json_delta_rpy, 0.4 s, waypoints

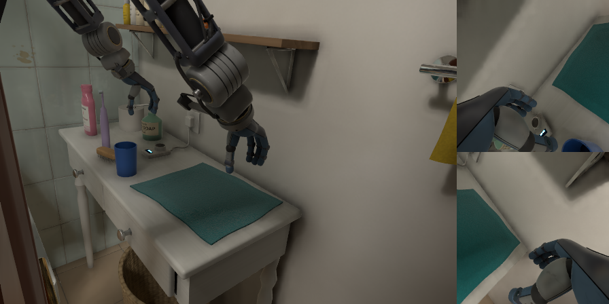R 648 -232 958, 3 5 -100, 99 14 3, 55, tips 13 6 105, 18 73 106, 3 74 105, -10 74 102. L 631 182 968, -4 2 -100, -100 -2 4, 57, tips 13 -5 105, 18 -73 105, 3 -76 105, -10 -74 102. Camera 259 -616 1200, 63 68 -38, 76 -65 8

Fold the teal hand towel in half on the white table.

{"right": {"position": {"x": 69.4, "y": 41.6, "z": -120.7}, "rotation": {"roll": -2.4, "pitch": 0.0, "yaw": 3.0}, "thumb": {"thumb_x": 0.0, "thumb_y": -0.9, "thumb_z": 0.1}, "index": {"index_x": 0.0, "index_y": 0.5, "index_z": 0.1}, "middle": {"middle_x": 0.0, "middle_y": -0.1, "middle_z": 0.0}, "ring": {"ring_x": 0.0, "ring_y": -1.0, "ring_z": 0.0}}, "left": {"position": {"x": 58.3, "y": -74.4, "z": -130.3}, "rotation": {"roll": -0.7, "pitch": -2.5, "yaw": 2.0}, "grip": 0.68, "thumb": {"thumb_x": 0.0, "thumb_y": -0.5, "thumb_z": 0.1}, "index": {"index_x": 0.0, "index_y": -0.4, "index_z": -0.1}, "middle": {"middle_x": 0.0, "middle_y": 2.2, "middle_z": 0.0}, "ring": {"ring_x": 0.0, "ring_y": 0.9, "ring_z": 0.0}}}
